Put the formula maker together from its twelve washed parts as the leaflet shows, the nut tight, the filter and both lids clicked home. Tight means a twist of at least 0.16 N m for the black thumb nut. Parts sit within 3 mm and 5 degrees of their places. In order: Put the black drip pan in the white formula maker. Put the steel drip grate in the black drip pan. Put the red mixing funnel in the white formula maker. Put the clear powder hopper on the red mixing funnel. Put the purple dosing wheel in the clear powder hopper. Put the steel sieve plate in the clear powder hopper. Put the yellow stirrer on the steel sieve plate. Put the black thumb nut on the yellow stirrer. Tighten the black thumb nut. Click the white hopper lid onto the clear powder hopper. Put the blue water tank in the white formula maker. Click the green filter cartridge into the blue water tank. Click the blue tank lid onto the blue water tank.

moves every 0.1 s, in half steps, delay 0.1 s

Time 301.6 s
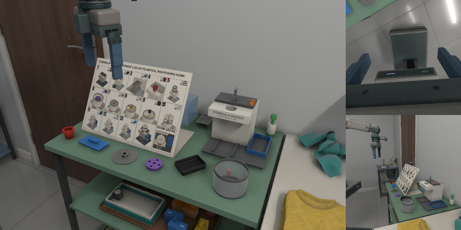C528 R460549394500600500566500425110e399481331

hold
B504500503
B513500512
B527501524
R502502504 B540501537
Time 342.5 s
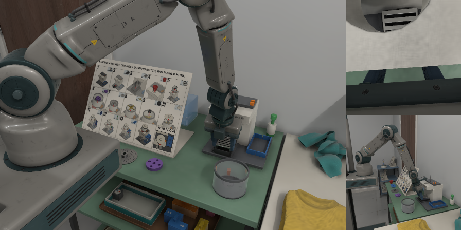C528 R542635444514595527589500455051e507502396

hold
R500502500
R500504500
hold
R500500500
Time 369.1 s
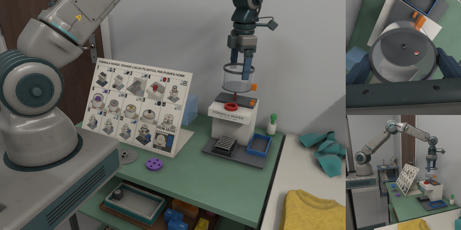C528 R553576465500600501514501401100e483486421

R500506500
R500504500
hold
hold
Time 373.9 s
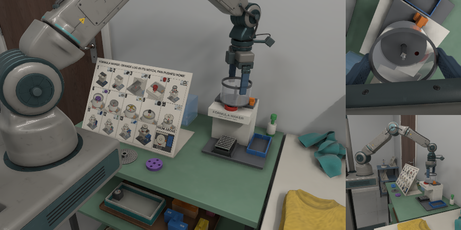C528 R553588464500600501513501401100e485490423

R500502500
R499502498
R499502498
hold
R500504500
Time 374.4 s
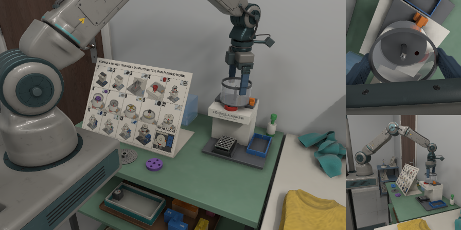C528 R553588464500600501513501401100e485490423

hold
R500500500500500500500
hold
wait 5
R500500500497500499500
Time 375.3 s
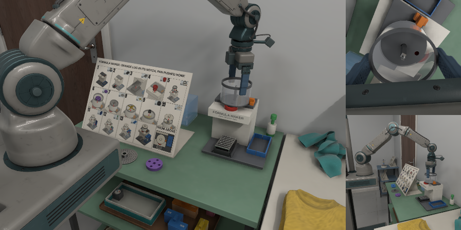C528 R553588464500600501513501401100e485490423

R500500500497500499514
hold
hold
hold
R502502499500500500500
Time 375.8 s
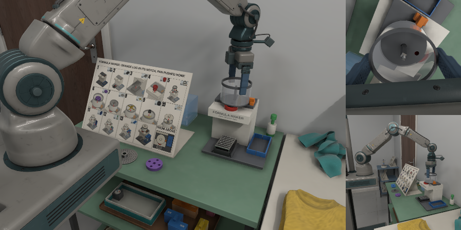C528 R553588464500600500513500401100e485490423

hold
hold
hold
R498480501
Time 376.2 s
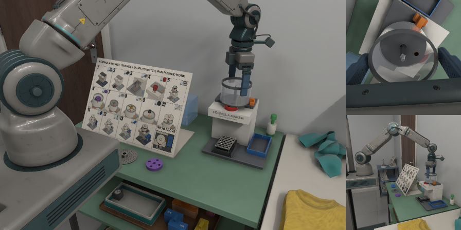C528 R553588464500600500513500401110e485490423

R499460498
R492444488500494500500
R482444473500486500495
R470456454500478500500
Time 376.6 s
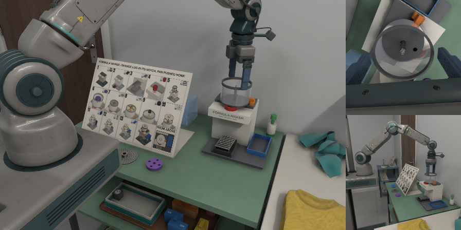C528 R552580463500600500516500401110e482485420

R461476439498470501500
R452494430498466501495
R446504429500466500500
R439518432500468500495
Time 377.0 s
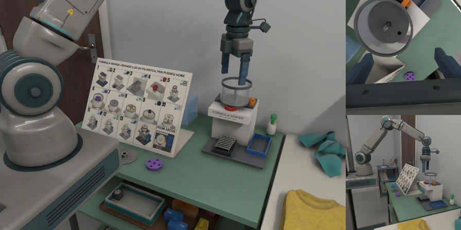C528 R545576452500600500533500406100e477477413

R434530439498470501500
R433544451498472501495
R431550456500474500500
R430554459500476500495
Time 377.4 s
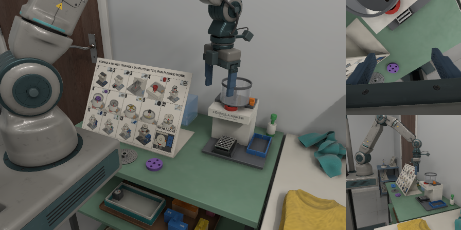C528 R531582440500600500553500415090e471469406

R427556463498476501500
R428558471498476501495
R426558477501476502500
R427558483501474502496
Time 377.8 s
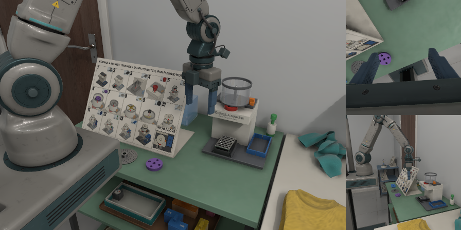C528 R515595432500600499569499427080e468467404

R428556489500474500495
R426556495500476500500
R425556497500478500500
R429562497500480500500
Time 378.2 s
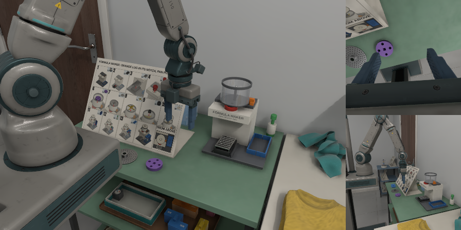C528 R502605430500600500579500439075e469468406

R435566499500482500496
R445574501498488501500
R456578502500494500500
R470576502500498500500
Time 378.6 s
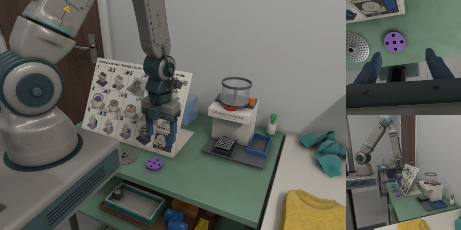C528 R488619430500600499586500449071e472475416

R479566504
R488550504
R493534504500500500503
R498518501
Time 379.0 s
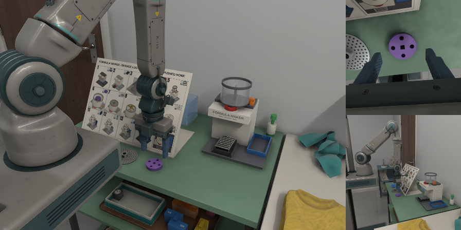C528 R483633430500600499587500450071e478486427

R498506501500500500496
R500500500
hold
hold
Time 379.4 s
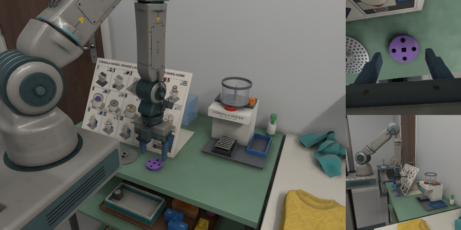C528 R483635430500600499587499450070e479488428

hold
R500508500
R500516500503500501496
R502526499
R503532496
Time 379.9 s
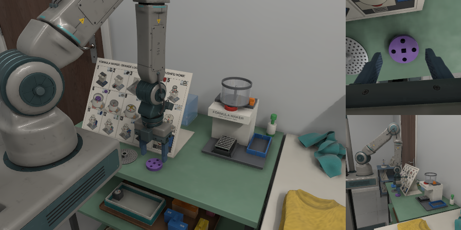C528 R483637431500600500587500450066e482491429

R502530499
R500526500
R500518500
R502514499
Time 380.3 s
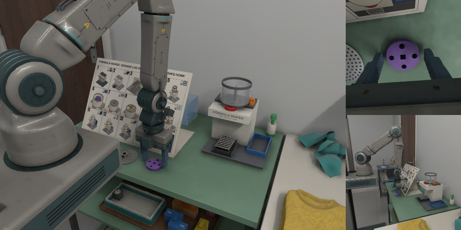C528 R483642430500600500587500450066e484496431

R500508500
hold
hold
R500500500500500500496
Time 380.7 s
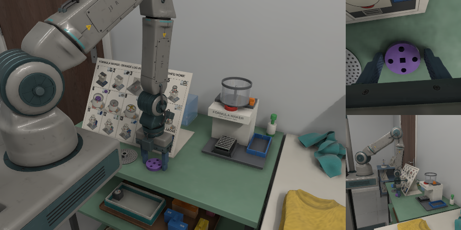C528 R483644430500600500587500450066e485498432

hold
R500500500500500500496
R500500500500500500496
R500500500500500500496
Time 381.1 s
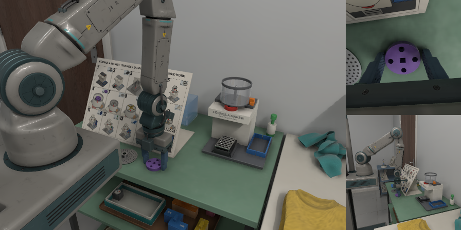C528 R483644430500600500587500450058e485498432

R500500500500500500496
R500500500500500500496
hold
hold
R500500500500500500496
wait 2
R500480500
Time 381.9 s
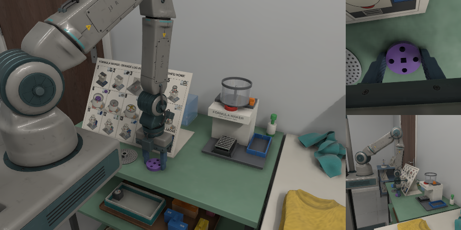C528 R483644430500600500587500450055e485498432

R502456499
R510430497
R517414498
R524408499
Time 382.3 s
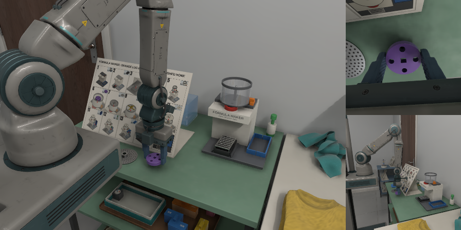C528 R485634430500600500587500450055e479485424

R531410500
R542414504500498500500
R553418507
R559424511
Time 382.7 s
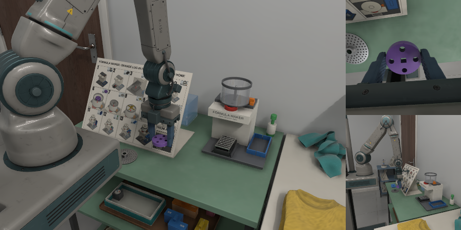C528 R490618430500600501587500451055e473474414

R563428513500498500500
R566428516
R567428518
R565430519500498500500
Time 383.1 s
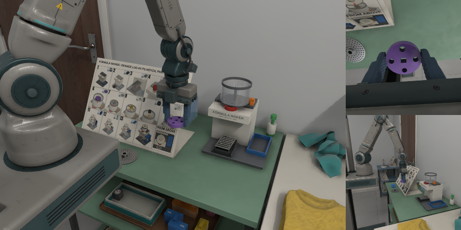C528 R503602433500600501588500452055e469468404

R565432519
R565434523500498500500
R564436526500498500500
R567440531
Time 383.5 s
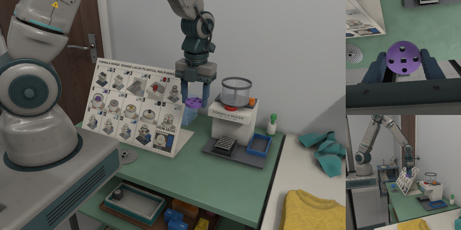C528 R518586437500600501588500453055e468466400

R572444536500498500500
R574454541500498500500
R575466547500498500500
R575482556
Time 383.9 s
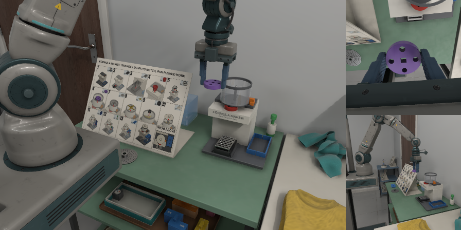C528 R531577444499600500589501454055e472468401

R574496563
R570506568
R564510569
R545526554
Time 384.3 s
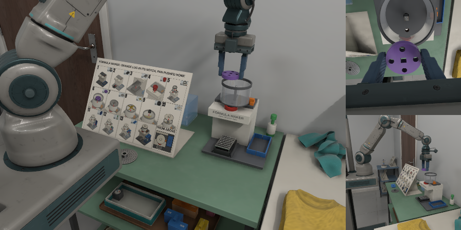C528 R546575456499600500589501454055e482478409

R525542532
R510544515
R504534507
R501520502
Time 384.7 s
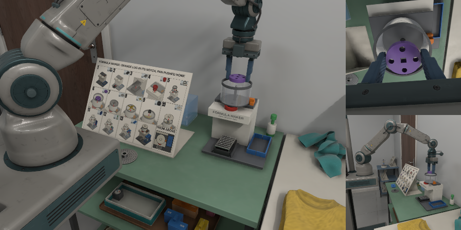C528 R553582464499600500589501454055e489488415

R500508500
hold
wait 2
R497502499
R497504499
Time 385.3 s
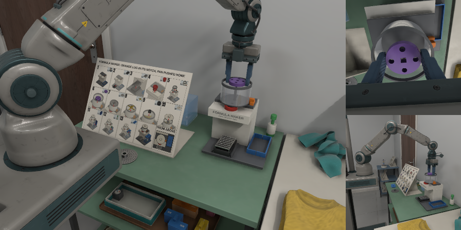C528 R553584464500600500589500454055e489489416

R496506500
R498508501
R498508501
R500506500
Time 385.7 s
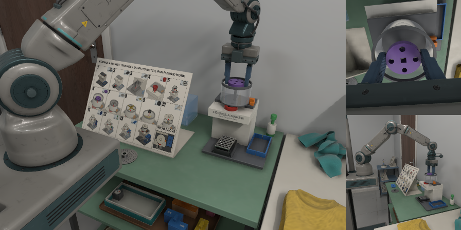C528 R552586464500600500589500454055e489489416

R500506500
R500508500
R500508500
R500506500
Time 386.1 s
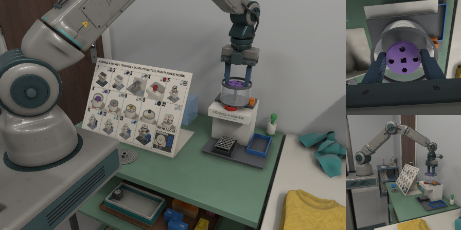C528 R552587464500600500589500454055e490489416

R500504500
R500506500
R500506500
R500506500
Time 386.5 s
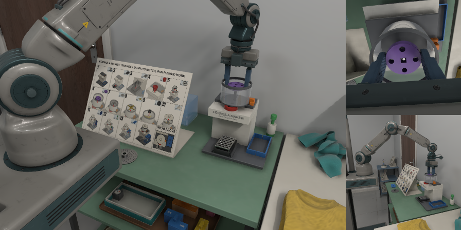C528 R552588464500600500589500454055e490490416

hold
hold
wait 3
R502502499
R500504500
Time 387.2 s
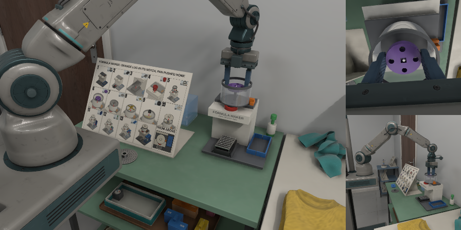C528 R552589464500600500589500454055e490490417

R500504500
R498504501
R500504500
R500504500
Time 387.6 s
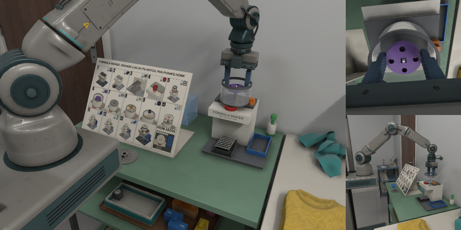C528 R552590464500600500589500454055e490490417

R500504500
R500506500
R500508500
R500508500
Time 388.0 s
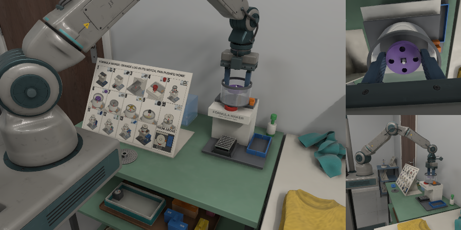C528 R552591464500600500589500454055e491491417

R500508500
R500510500
R500510500
R500510500
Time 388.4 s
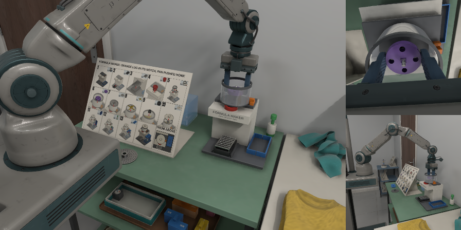C528 R552593464500600500589500454055e491492417

R500508500
R500508500
R500508500
R499508498
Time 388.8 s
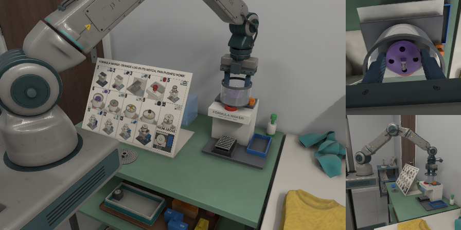C528 R552595464500600500589500454055e492493418

R499508498
R500508500
R500510500
R500510500
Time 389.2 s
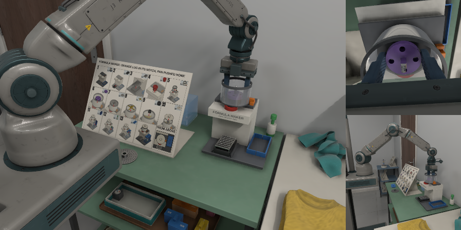C528 R552597464500600500589500454055e492494418

R499510498
hold
hold
R500500500
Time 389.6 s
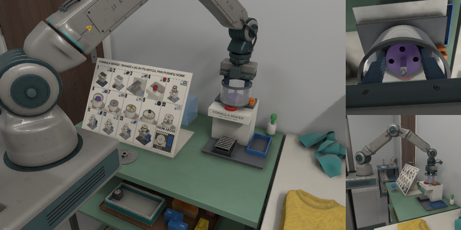C528 R552598464500600500589500454055e493494418

R500502500
hold
R500502500
R500502500
hold
